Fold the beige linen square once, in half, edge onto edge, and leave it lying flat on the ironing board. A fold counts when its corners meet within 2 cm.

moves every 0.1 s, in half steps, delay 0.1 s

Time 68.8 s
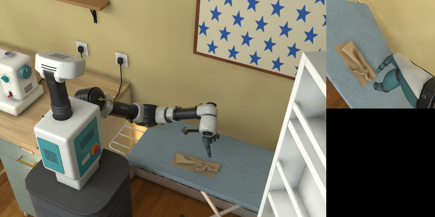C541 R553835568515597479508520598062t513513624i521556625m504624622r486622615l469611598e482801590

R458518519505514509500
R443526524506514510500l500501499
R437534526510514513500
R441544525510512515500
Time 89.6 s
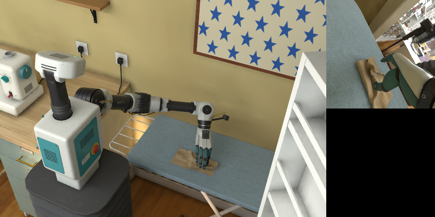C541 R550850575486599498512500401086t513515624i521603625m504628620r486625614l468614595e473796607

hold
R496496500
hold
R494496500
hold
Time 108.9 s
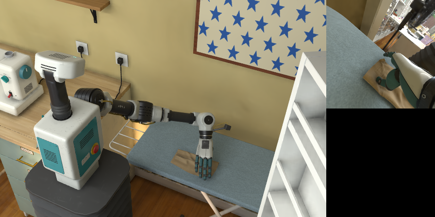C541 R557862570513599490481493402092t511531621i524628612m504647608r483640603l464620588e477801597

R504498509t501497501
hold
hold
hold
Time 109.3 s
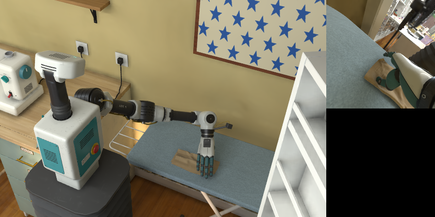C541 R558862571513599491481493402092t512531621i524628612m504647608r483640603l464620588e478801596

R496478501501504504500
R494458502502510510500
R476444505501516514500
R450444509501518519500
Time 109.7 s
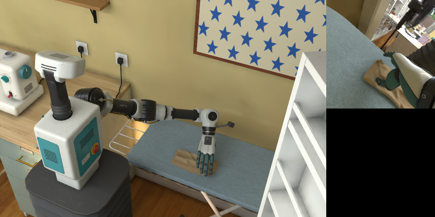C541 R557856572506599491475493403094t512528622i524628612m504647608r483640603l464620588e480798597

R427456516502520521500
R415470520501522523500
R414488521501522523500
R419498519502520523500
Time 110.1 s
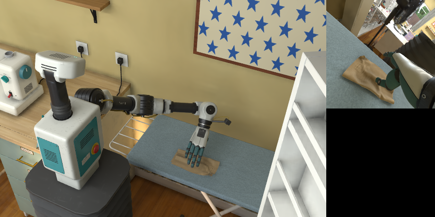C541 R541850576489599492462489408095t512528622i524628612m504647608r483640603l464620588e476796604

R427506517504518520500
R439508515502516516500
R455508511502514512500
R466506507504510509500
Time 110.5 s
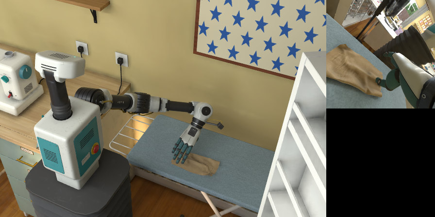C541 R528852580477597497453486413095t512528622i524628612m504647608r483640603l464620588e472797607

R479502502502506506500
hold
hold
hold
hold
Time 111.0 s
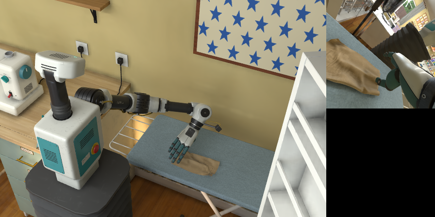C541 R526853581474597498451485414095t512528622i524628612m504647608r483640603l464620588e472797607

hold
R494508496499504498500
R493520492500508496500
R492526490500508496500
R493524492500508496500
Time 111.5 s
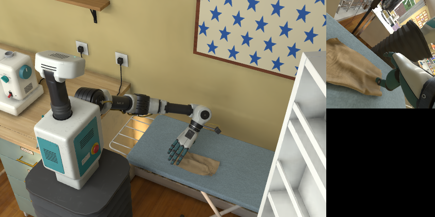C541 R526857580476597499447486416095t512528622i524628612m504647608r483640603l464620588e472799605

R496520495
R497516497499504498500
R497510497
R496506500
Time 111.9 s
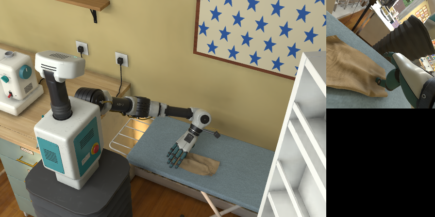C541 R525861579477597499444486418095t512528622i524628612m504647608r483640603l464620588e472800603

R496502500
hold
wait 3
R496498501
R496498506
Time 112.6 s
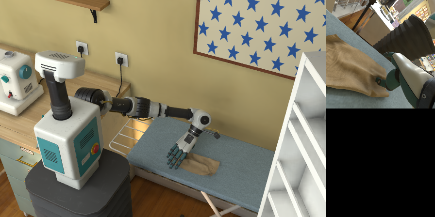C541 R525862579478597500444487418094t512528622i524628612m504647608r483640603l464620588e472800603

R498498511
R500498517
R500496517
R501496514
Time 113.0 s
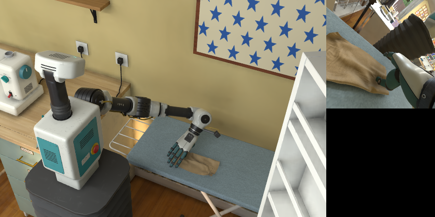C541 R526862582477597499444487418092t513530622i524628612m504647608r483640603l464620588e473799603

R499496509
R497496503
hold
R496498500
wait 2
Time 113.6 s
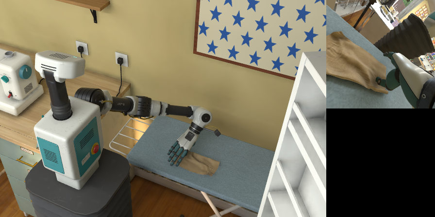C541 R527862583478597500444487418093t513530622i524628612m504647608r483640603l464620588e474799603

hold
R497498503
R499496509
R500496511
R501498508
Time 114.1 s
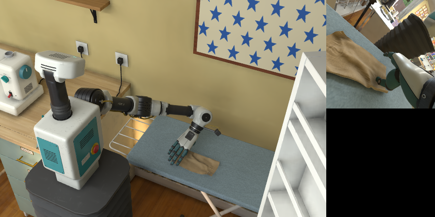C541 R527862585477597500444487418093t513530622i524628612m504647608r483640603l464620588e475798603

R500496504
hold
hold
hold
R497478499501492497500
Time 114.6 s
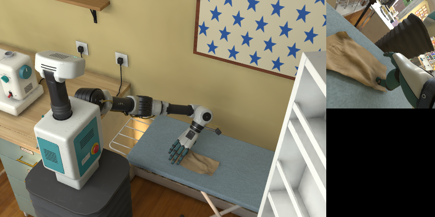C541 R528862586477597499444487418093t512529622i524628612m504647608r483640603l464620588e475798603

R501456497501484497500
R516446481502478493500
R536448460502476489500
R552462446501474485500
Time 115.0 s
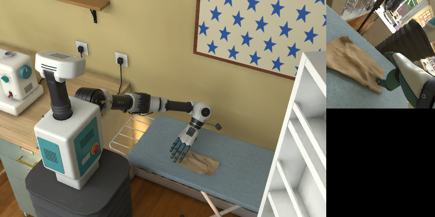C541 R530854583481598498454490412094t512528622i524628612m504647608r483640603l464620588e472796607

R562476439502472482500
R565488436501472480500
R562494439503472480500
R552500446503472480500
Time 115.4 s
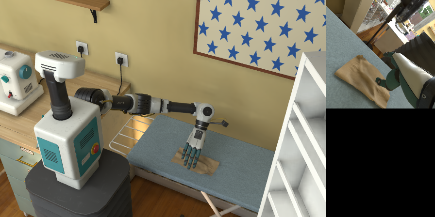C541 R544851571494600497471495404095t512528622i524628612m504647608r483640603l464620588e474798603

R542502454503470480500
R528504468504472481500
R519502478502474484500
R510500487501484491500
